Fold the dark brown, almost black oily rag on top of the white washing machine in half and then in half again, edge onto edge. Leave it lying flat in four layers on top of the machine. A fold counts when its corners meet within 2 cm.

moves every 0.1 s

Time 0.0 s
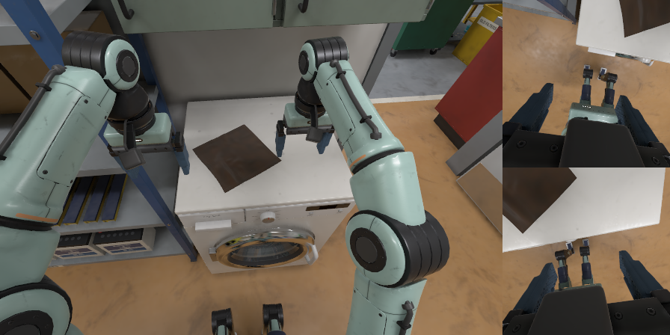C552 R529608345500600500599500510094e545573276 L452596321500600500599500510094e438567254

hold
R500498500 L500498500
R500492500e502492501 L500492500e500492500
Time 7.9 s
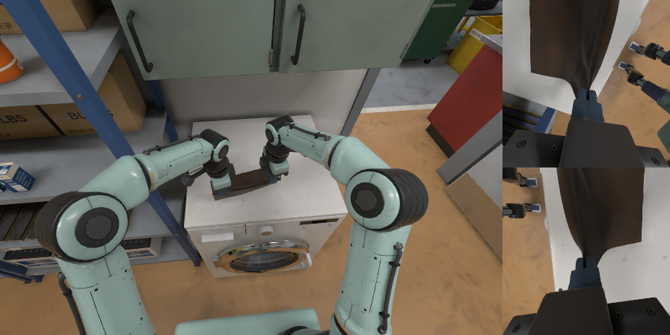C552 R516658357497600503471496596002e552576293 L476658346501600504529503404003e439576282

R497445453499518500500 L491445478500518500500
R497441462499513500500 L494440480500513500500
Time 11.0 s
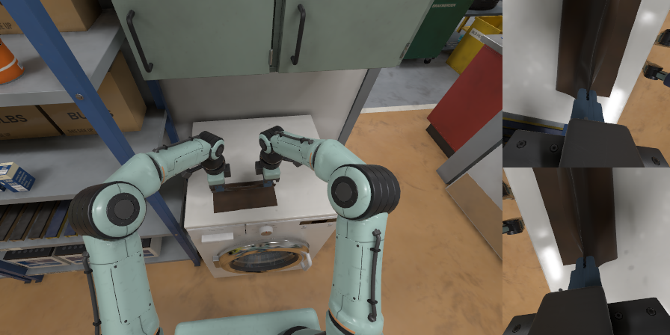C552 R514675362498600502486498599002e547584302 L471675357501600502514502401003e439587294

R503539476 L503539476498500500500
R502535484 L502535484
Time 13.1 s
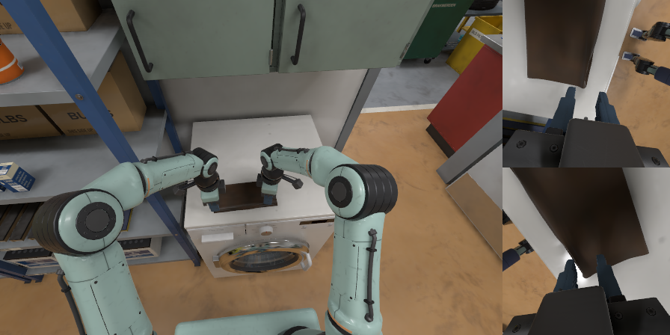C552 R515684355498600499523502597029e546584302 L467675342501600501514501401033e435579285

R505491505498550501500 L467485458
R507495507499550501500 L467486458
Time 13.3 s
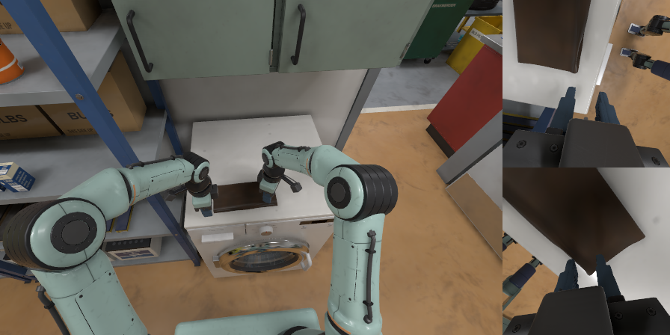C552 R515683356497600498548503588029e545583301 L462673336501600501514501401033e432576278

R508498508499550501500 L466486457
R508501508499550501500 L466486457500500501500
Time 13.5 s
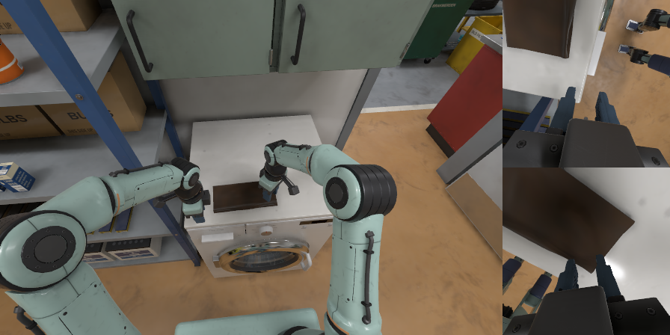C552 R516682357496600499569504572029e544583301 L457670330501600501514501401033e429572272

R509503508499550502500 L466486457
R509504508499549502500 L468486459
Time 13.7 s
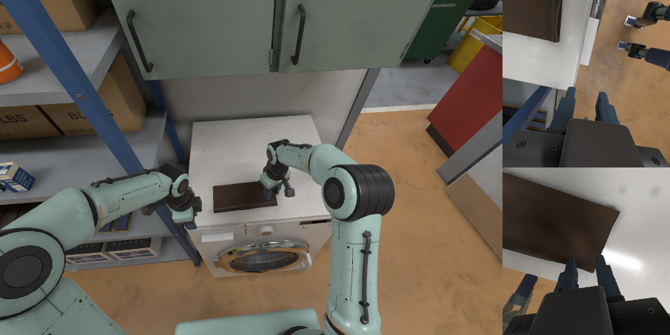C552 R518683358495600499585505552029e543583301 L452668323500600501514501401033e428569264

R508504508499544502500 L471488463499500501500
R505503506500531501500e492500500 L480491474
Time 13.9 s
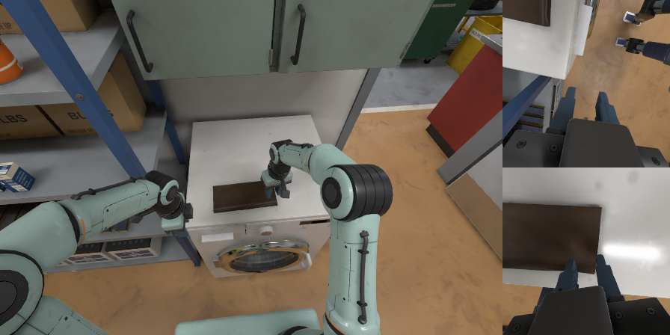C552 R519683360494600500595506529029e543583301 L447666317500600501514501401033e427566257

Re494499500 L489496485
R501501502500507500500 L495498494
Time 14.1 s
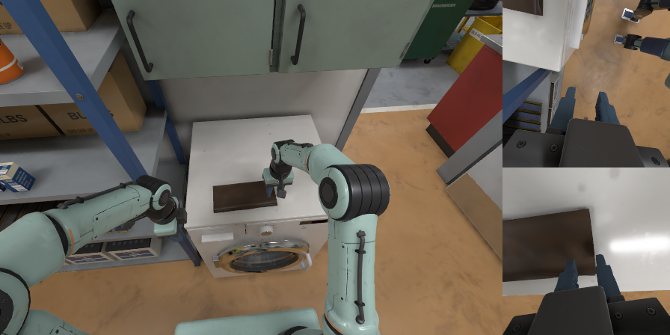C552 R520684360493600501598506516029e541583301 L444665314500600500514501401033e427565254

hold
hold
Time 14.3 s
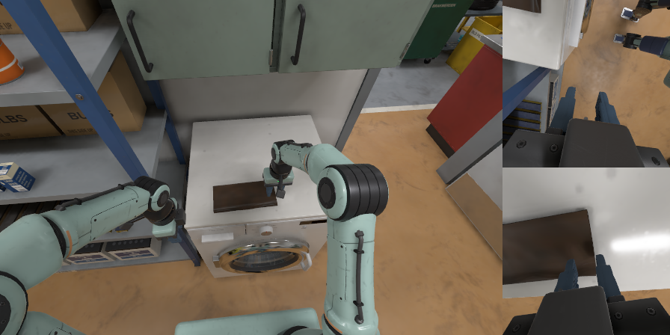C552 R520684361493600501599506514029e541583301 L444665313500600500514500401033e427565253

hold
R501507499
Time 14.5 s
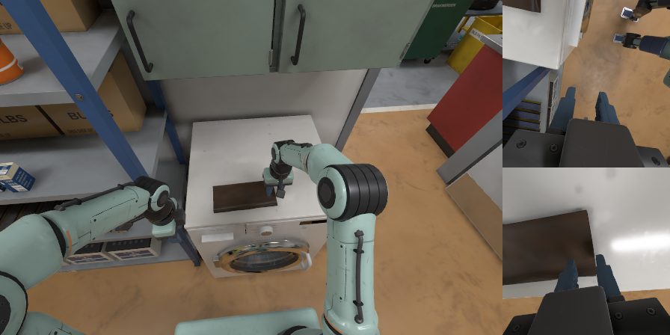C552 R520684361493600501599506514029e541583301 L444665313500600500514500401033e427565253

R502514499500501500500
R503519499
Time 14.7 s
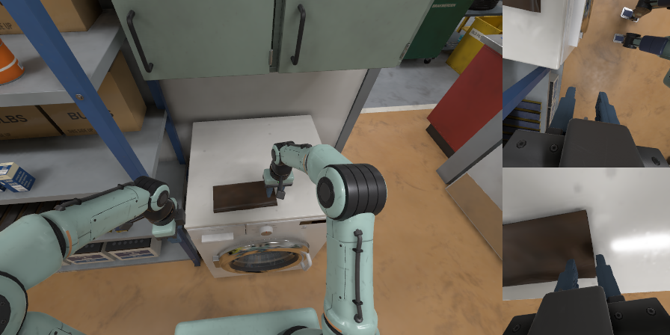C552 R520686360493600501599506514029e541583302 L444665313500600500514500401033e427565253

R503519499
R502516500
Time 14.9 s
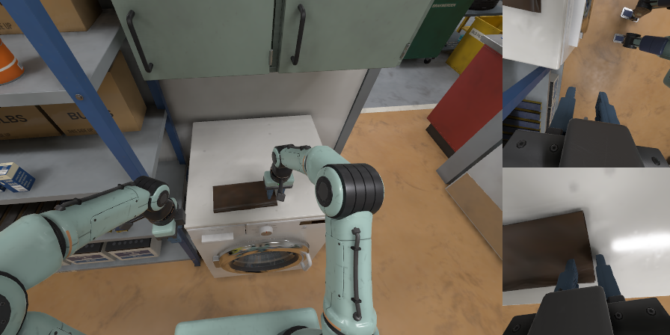C552 R521689360493600501599506513029e541585303 L444665313499600500514500401033e427565253

R500513499500500500492
R498508499500500501500
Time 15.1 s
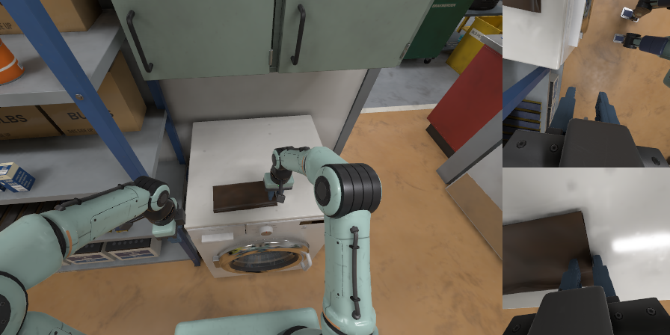C552 R521691360493600501599506513021e541586304 L444665314499600500514500401033e427565253

R497504500500500503493
R496504499500500504500
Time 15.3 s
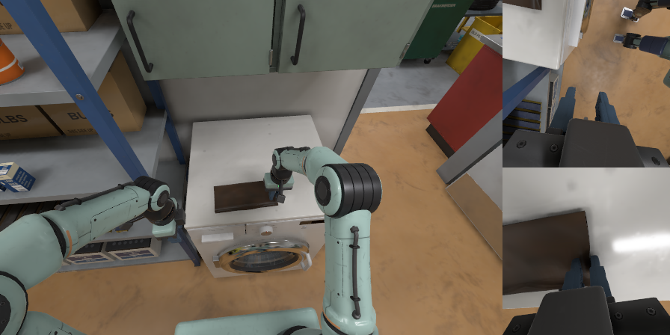C552 R521691360493600501599507513015e541586304 L444665314499600500514500401033e427565253

R494504499499500505494
R493504499499500505500
